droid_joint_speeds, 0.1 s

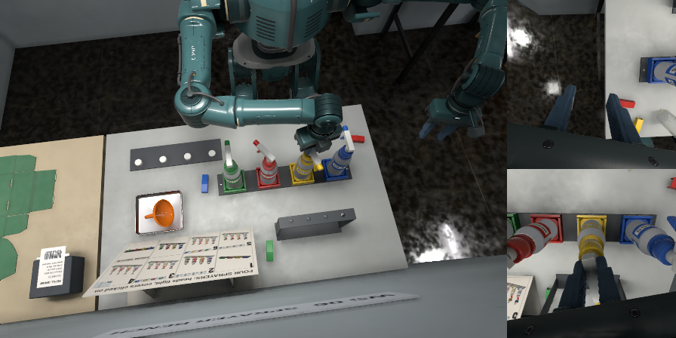R joints 88 10 -86 91 -92 94 -113, 425 32 234, 0 0 -100, -24 97 0, 15. L joints 106 76 -103 109 -88 83 18, 434 374 254, 14 -4 -99, -26 -97 0, 40. Torso joints 437. Base. Camera 749 -167 1021, -34 3 -94, 13 99 -1

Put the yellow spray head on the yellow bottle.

[-0.02, 0.00, -0.02, 0.01, -0.02, -0.02, 0.00, 0.93, 0.00, 0.00, 0.00, 0.00, 0.00, 0.00, 0.00, 0.63, 0.000, 0.000, 0.000, 0.00]
